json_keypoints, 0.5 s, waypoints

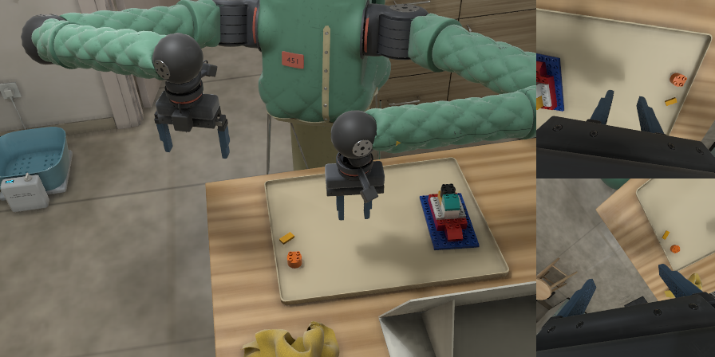R 728 -103 263, 0 0 -100, 0 100 0, 110. L 709 210 114, 0 0 -100, 24 -97 0, 41. Camera 1606 333 1067, -69 -23 -68, -25 97 -8
{"right": {"points": [728.7, -103.1, 383.2, 728.5, -168.5, 263.4, 728.5, -38.5, 263.0]}, "left": {"points": [709.6, 209.3, 233.7, 716.6, 180.0, 113.6, 701.8, 239.5, 113.9]}}

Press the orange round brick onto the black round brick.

{"right": {"points": [728.9, -104.8, 382.8, 728.7, -169.8, 262.9, 728.6, -39.8, 262.8]}, "left": {"points": [769.6, 100.5, 207.6, 777.0, 70.3, 87.7, 763.4, 130.2, 87.5]}}
